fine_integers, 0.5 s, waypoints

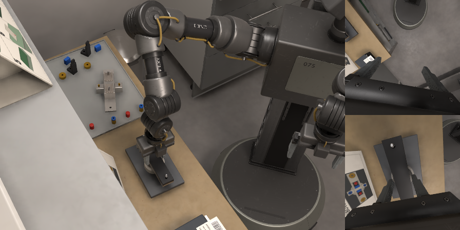R 422 -465 71, 0 -1 -100, -68 73 -1, 48. L 457 -20 342, 0 0 -100, 0 100 0, 110. Base. Camera 1225 -267 1502, -56 -11 -82, -25 97 5
42222,-46453,7107,11506,-29221,93,4830,45708,-1964,34223,5,-31411,-11,11000,0,0,0

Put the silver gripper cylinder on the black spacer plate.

36498,-49593,9334,10663,-29546,85,8830,45705,-1983,34217,6,-31412,-8,11000,-35,1,-6
